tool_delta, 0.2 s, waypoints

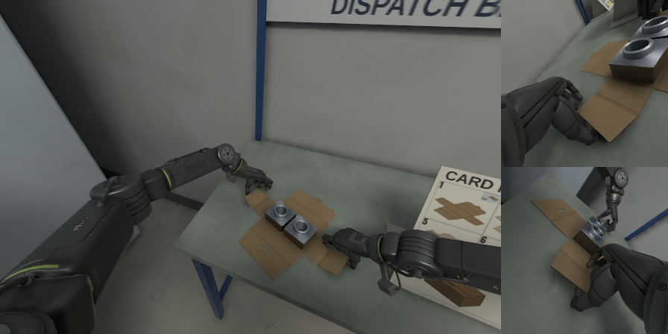R 232 533 258, -9 99 8, -68 -12 73, 25, tips 13 14 91, 13 65 91, 5 37 62, -8 34 55, -18 33 50. L 33 533 485, 16 97 -18, -95 10 -30, 26, tips 13 -13 90, 13 -66 91, 5 -37 62, -8 -34 55, -17 -33 50. Base. Camera 535, 0 65 76, 100 0 0

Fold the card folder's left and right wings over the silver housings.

R500514481500500500499t500500500i500500500m500500500r500500500l500500500 L515494479506511494499t500500500i500500500m500500500r500500500l500500500 B500500500
